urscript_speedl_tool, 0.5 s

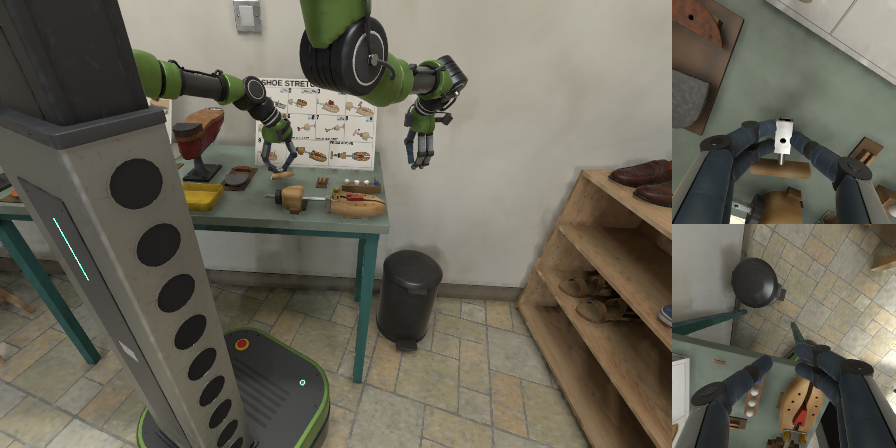R 229 347 840, 1 100 0, 28 -1 -96, 23, tips 0 -21 146, 12 19 146, -12 19 146. L -168 415 931, -1 100 1, 94 1 33, 12, tips 0 14 144, 12 -15 146, -12 -15 146. Base. Camera 1265, 1 56 83, 100 -2 0

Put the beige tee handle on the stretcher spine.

speedl(in_tool([0.000, 0.000, 0.000, 0.00, 0.00, 0.00]), a=5) # right
rq_move(209) # right
set_thumb([0.000, 0.000, 0.000]) # right
set_index([0.000, 0.000, 0.000]) # right
set_middle([0.000, 0.000, 0.000]) # right
speedl(in_tool([-0.050, -0.047, -0.010, 0.00, 0.01, 0.65]), a=5) # left
rq_move(255) # left
set_thumb([0.000, 0.002, 0.002]) # left
set_index([0.000, 0.001, -0.002]) # left
set_middle([0.000, 0.003, -0.001]) # left
set_base([0.000, 0.000, 0.000])
